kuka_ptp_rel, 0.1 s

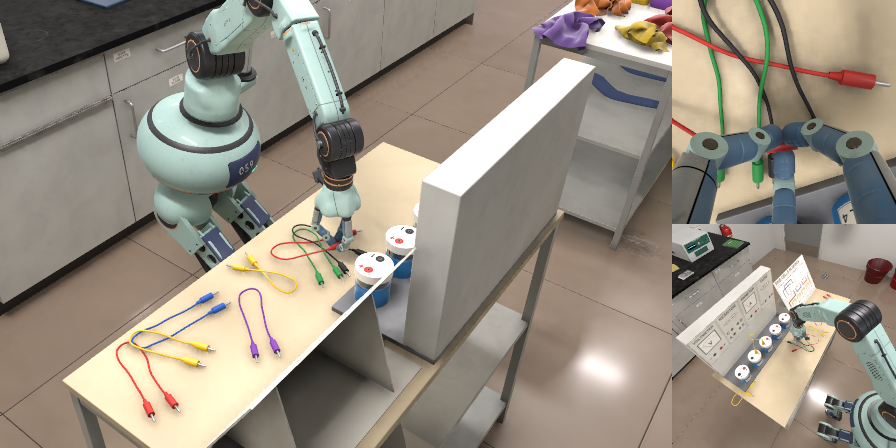R joints 29 35 88 7 48 -61, 463 -271 39, 0 0 -100, 89 46 0, 8, tips 0 -10 144, 9 2 143, -15 9 147. Torso joints 205. Base. Camera 1004 -1303 984, -37 70 -61, 88 48 2

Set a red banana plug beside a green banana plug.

PTP_REL {A1 0.57, A2 0.79, A3 -1.57, A4 0.16, A5 1.14, A6 2.79}
GRIP(0.0)
